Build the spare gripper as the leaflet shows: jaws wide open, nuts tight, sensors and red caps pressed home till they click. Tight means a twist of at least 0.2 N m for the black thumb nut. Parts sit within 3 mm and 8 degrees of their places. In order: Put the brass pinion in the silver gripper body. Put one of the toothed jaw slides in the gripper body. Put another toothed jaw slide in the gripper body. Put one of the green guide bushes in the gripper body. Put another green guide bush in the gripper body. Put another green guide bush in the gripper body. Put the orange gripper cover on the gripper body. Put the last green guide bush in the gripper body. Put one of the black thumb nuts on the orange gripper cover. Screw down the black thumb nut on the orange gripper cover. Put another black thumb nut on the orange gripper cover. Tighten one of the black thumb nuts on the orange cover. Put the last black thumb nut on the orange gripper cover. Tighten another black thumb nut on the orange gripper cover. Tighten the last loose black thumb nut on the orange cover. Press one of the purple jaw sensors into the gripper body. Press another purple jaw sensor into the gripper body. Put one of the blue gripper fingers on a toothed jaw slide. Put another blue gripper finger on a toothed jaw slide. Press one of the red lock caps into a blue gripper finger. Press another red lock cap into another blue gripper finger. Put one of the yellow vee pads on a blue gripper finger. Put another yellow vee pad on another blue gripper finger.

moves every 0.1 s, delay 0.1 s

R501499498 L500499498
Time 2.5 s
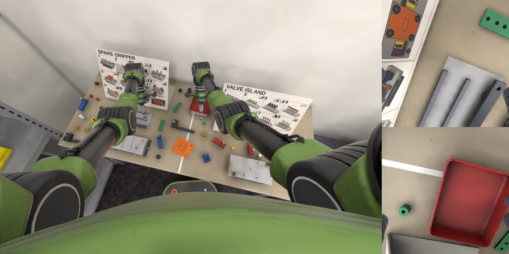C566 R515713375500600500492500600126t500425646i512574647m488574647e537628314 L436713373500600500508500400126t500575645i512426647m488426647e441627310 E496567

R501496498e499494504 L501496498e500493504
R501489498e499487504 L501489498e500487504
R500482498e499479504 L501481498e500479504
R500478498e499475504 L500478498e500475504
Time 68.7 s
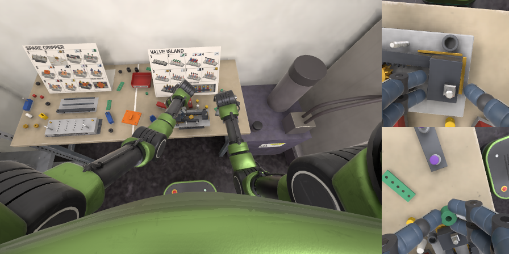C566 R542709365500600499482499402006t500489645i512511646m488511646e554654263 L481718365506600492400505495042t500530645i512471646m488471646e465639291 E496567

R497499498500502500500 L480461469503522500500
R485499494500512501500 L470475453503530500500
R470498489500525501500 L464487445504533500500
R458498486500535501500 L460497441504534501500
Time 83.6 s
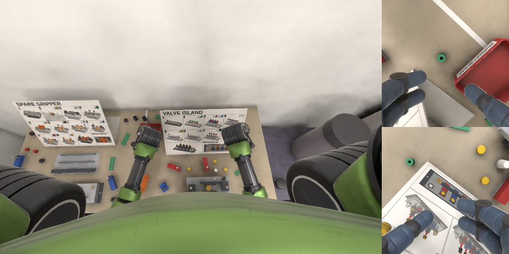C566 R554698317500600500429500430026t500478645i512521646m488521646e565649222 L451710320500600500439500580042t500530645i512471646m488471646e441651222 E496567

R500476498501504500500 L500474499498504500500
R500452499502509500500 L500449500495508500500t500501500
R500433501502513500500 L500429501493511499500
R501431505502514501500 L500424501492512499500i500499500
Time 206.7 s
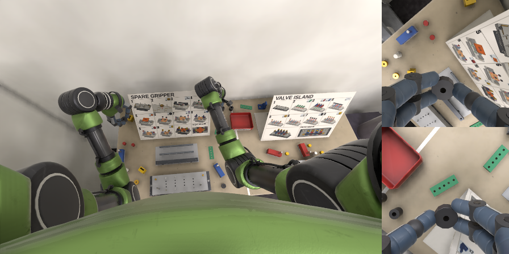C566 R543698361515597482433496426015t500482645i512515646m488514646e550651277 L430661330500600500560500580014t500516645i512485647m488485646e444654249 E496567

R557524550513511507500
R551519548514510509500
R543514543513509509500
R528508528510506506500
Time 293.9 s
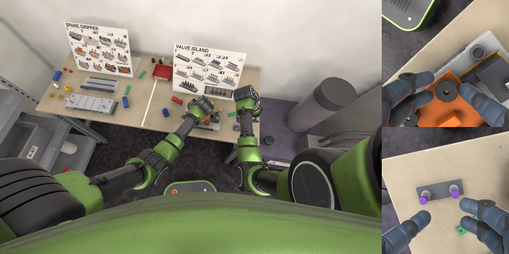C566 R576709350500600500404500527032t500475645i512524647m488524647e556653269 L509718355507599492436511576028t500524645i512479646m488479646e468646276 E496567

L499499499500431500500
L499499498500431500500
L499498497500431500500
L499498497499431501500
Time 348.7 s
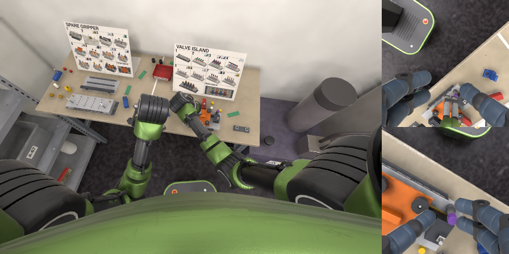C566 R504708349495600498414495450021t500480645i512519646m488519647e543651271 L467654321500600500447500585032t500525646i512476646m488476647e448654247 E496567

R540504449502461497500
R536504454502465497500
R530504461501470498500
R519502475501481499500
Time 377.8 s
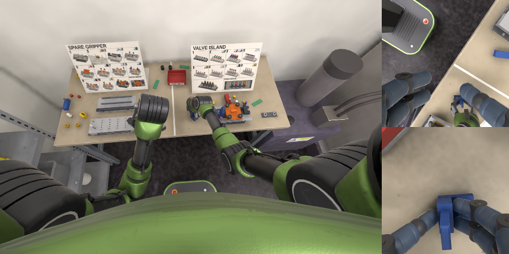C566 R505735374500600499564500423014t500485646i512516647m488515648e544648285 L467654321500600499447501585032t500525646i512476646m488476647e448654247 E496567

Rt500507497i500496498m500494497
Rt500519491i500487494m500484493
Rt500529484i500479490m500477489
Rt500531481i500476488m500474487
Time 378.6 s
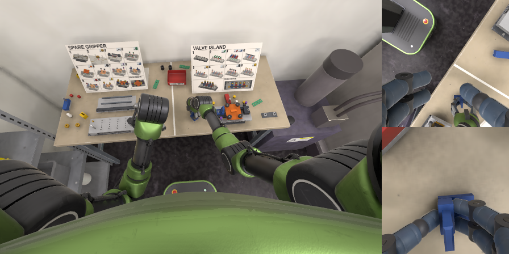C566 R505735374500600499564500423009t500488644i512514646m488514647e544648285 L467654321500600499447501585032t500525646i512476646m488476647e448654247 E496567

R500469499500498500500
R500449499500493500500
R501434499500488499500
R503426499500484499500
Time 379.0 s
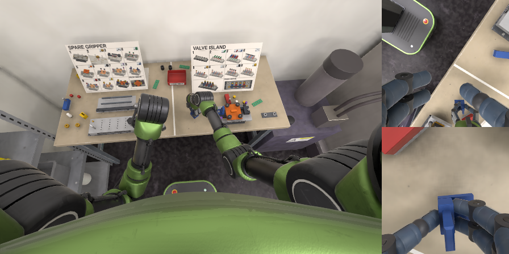C566 R505723374500600499567500426009t500488644i512514646m488514647e546649282 L467654321500600499447501585032t500525646i512476646m488476647e448654247 E496567

R508424499500482499500
R524432499500481499500
R542444499499481499500
R560464499499481498500
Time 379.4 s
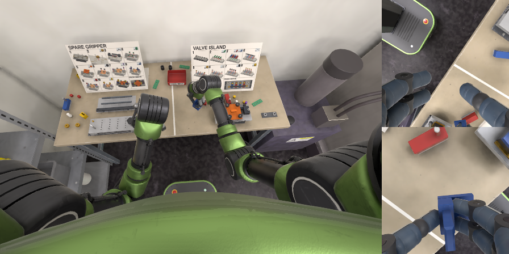C566 R510698374501600501581499442009t500488644i512514646m488514647e548650281 L467654321500600499447501585032t500525646i512476646m488476647e448654247 E496567

R571480500499481498500
R577492500499481499500t500528484i500475488
R579497500499481499500
R578499500499481499500
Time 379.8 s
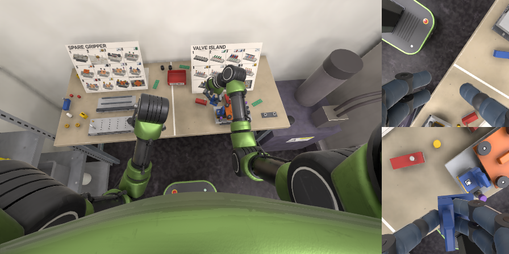C566 R534691374502600500592498462009t500488644i512514646m488514647e553650282 L467654321500600499447501585032t500525646i512476646m488476647e448654247 E496567

R578499499499481498500
R578500499499481498500
R577503500499481498500
R572516500499481499500
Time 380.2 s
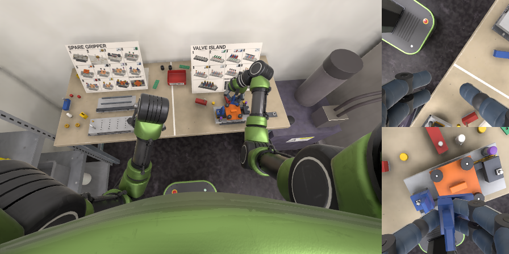C566 R561692374504600501599496484009t500488644i512514646m488514647e561648286 L467654321500600499447501585032t500525646i512476646m488476647e448654247 E496567

R563529499499482499500
R543541499499485499500
R524544499499488498500
R509532498
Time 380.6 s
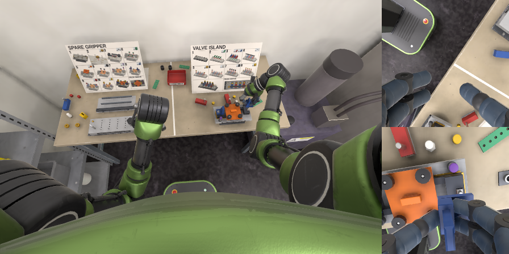C566 R581703375504600500600496504009t500488644i512514646m488514647e569644293 L467654321500600499447501585032t500525646i512476646m488476647e447654247 E496567

R502515498500496499500
hold
R499499499
hold
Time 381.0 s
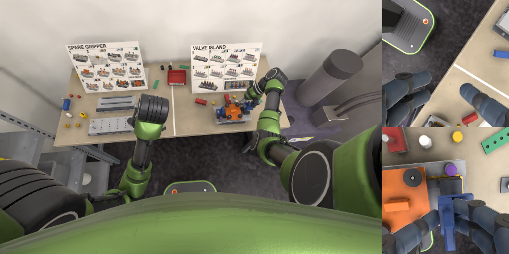C566 R583709374505600500599495510009t500488644i512514646m488514647e570643294 L467654321500600499447501585032t500525646i512476646m488476647e447654247 E496567

R499500499
R498504500500500499500
R497508500
R497512499500499498500
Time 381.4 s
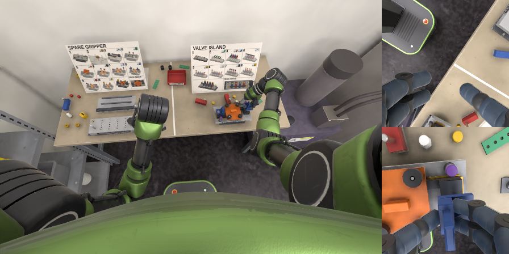C566 R583710375506600500599494510009t500488644i512514646m488514647e570643295 L467654321500600499447501585032t500525646i512476646m488476647e447654247 E496567

R497512499
R498509499
R498506499
R499504499500500500500
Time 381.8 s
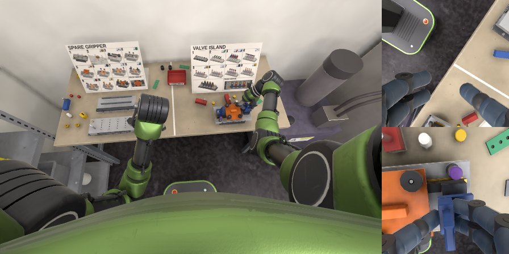C566 R582714375507600500599493510009t500488644i512514646m488514647e570643295 L467654321500600499447501585032t500525646i512476646m488476647e447654247 E496567

R499504499
R500504499
R499504499
R499504499t500527485i500474487m500473486
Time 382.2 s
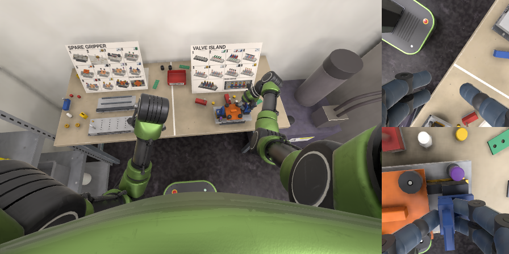C566 R582716375507600500599493510009t500488644i512514646m488514647e570643296 L467654321500600499447501585032t500525646i512476646m488476647e447654247 E496567

hold
hold
hold
hold
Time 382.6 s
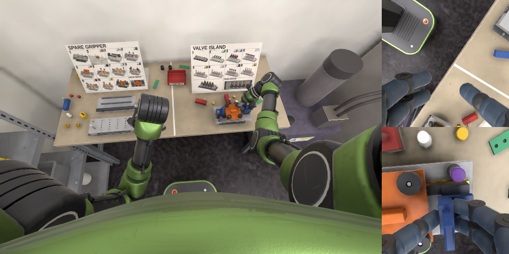C566 R582717375507600500599493510009t500488644i512514646m488514647e570643296 L467654321500600499447501585032t500525646i512476646m488476647e447654247 E496567

R500499499
R501499499t500521490i500480491m500479491
Rt500507497i500493497m500492497
Rt500499500i500501500m500501500
Rt500498500i500502500m500502500
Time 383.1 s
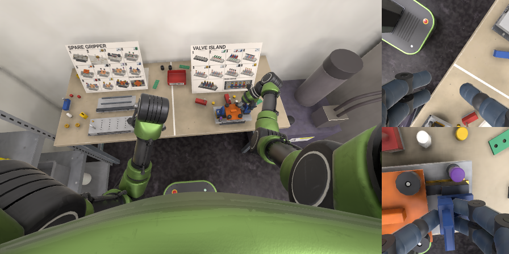C566 R582717375507600500599493510010t500487645i512514646m488514647e570642296 L467654321500600499447501585032t500525646i512476646m488476647e447654247 E496567

Rt500498500i500503500m500503500
Rt500497500i500504500m500504500
Rt500495500i500504500m500505500
Ri500502500m500503500
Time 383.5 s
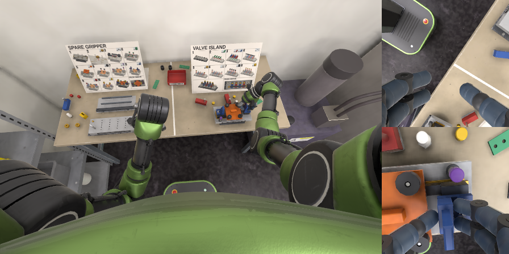C566 R582717375507600500599493510017t500483645i512517646m488517647e570642296 L467654321500600499447501585032t500525646i512476646m488476647e447654247 E496567

Ri500501500
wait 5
R498499499
hold
hold
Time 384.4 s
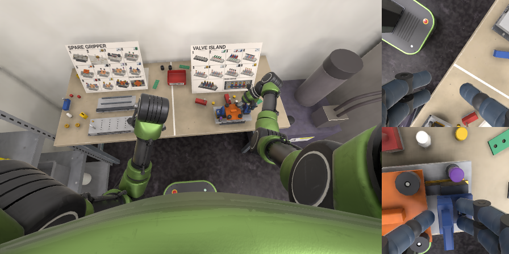C566 R582717375507600500599493510023t500479645i512520647m488520647e570643296 L467654321500600499447501585032t500525646i512476646m488476647e447654247 E496567

hold
R499477499
R497456499500501500500
R483445499500507500500
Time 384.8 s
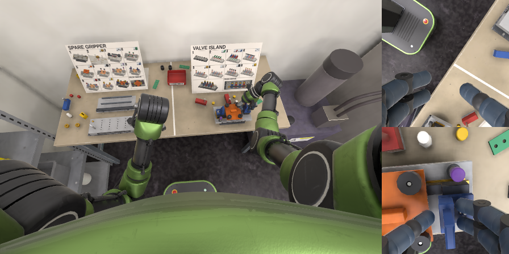C566 R582713375507600500599493510023t500479645i512520647m488520647e569643295 L467654321500600499447501585032t500525646i512476646m488476647e447654247 E496567

R465450499501514501500
R445466500501519501500
R433481501501521502500
R426492501501521502500
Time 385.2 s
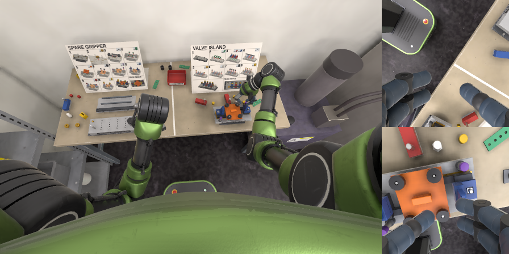C566 R572698375507600500600493497023t500479645i512520647m488520647e565646291 L467654321500600499447501585032t500525646i512476646m488476647e447654247 E496567

R425497501501521502500
R425499501501521502500
R426499501501521502500
R425499501502521502500
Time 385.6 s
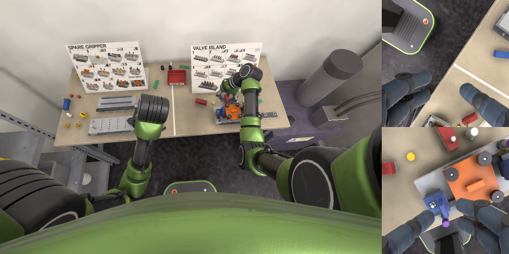C566 R547697376505600499596495472023t500479645i512520647m488520647e558648285 L467654321500600499447501585032t500525646i512476646m488476647e448654247 E496567

R425499501502521502500
R425499501502521502500
R426501501501521503500
R429509501501521503500
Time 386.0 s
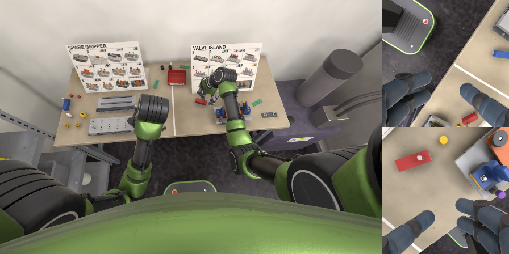C566 R521697377503600499585497448023t500479645i512520647m488520647e550649284 L467654321500600499447501585032t500525646i512476646m488476647e448654247 E496567

R434520500501521502500
R451531500501519502500
R469536499501516502500
R486528499501510501500
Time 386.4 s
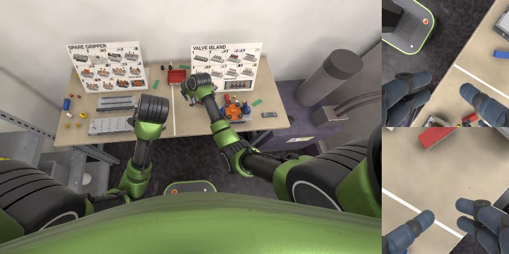C566 R498702377501600499570499428024t500479645i512520647m488520647e543647285 L467654321500600499447501585032t500525646i512476646m488476647e448654247 E496567

hold
R500504499
hold
hold
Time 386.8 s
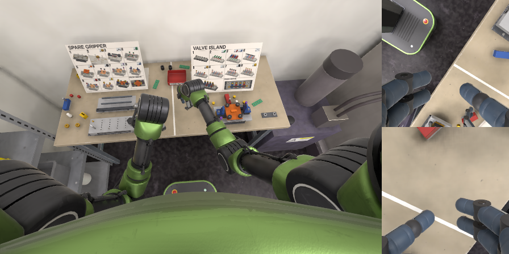C566 R494710377500600500563500423024t500479645i512520647m488520647e541647285 L467654321500600499447501585032t500525646i512476646m488476647e448654247 E496567

hold
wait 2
R502499499
hold
hold
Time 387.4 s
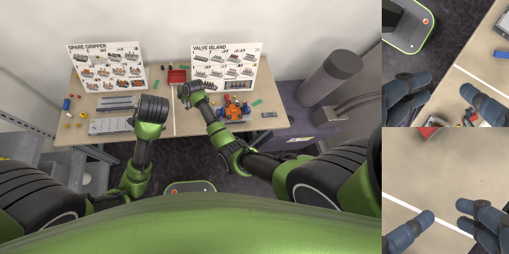C566 R494710377500600500563500423024t500479645i512520647m488520647e541647285 L467654321500600499447501585032t500525646i512476646m488476647e448654247 E496567

R500500499
hold
hold
B501501501
B506502505
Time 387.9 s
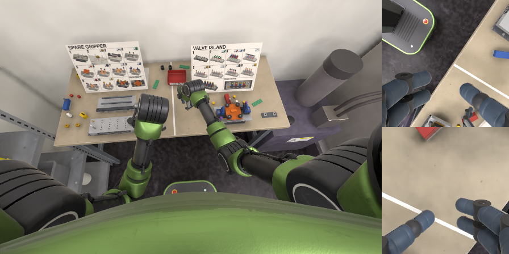C566 R494710377500600500563500423024t500479645i512520647m488520647e541647285 L467654321500600499447501585032t500525646i512476646m488476647e448654247 E496567

B512504511
B518507517
B524510523
B530512528
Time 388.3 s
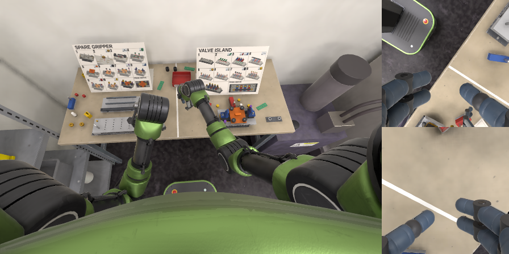C566 R494710378500600500563500423024t500479645i512520647m488520647e541647285 L467654322500600500447500585032t500525646i512476646m488476647e448654248 E496567

R498500501 B536514533
B540517537
B544519541
B547520545
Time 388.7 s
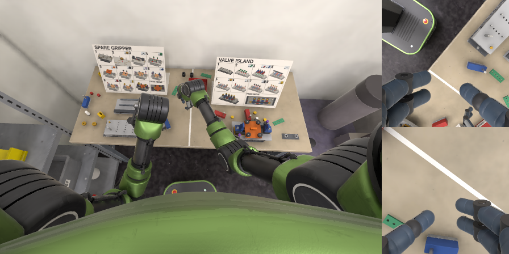C566 R494710378500600500563500423024t500479645i512520647m488520647e543647283 L467654322500600499447500585032t500525646i512476646m488476647e449654246 E496567

B551521548
B553523551
B555524552
B557524553
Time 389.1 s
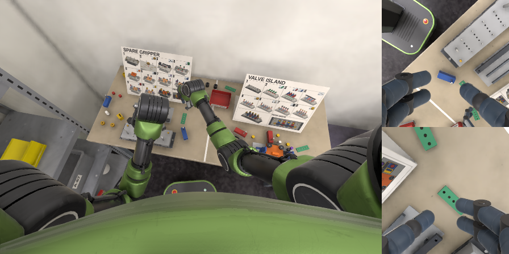C566 R494710378500600500563500423024t500479645i512520647m488520647e543647282 L467654322500600499447501585032t500525646i512476646m488476647e449654246 E496567

B557525554
B557525554
B556524553
B554523552
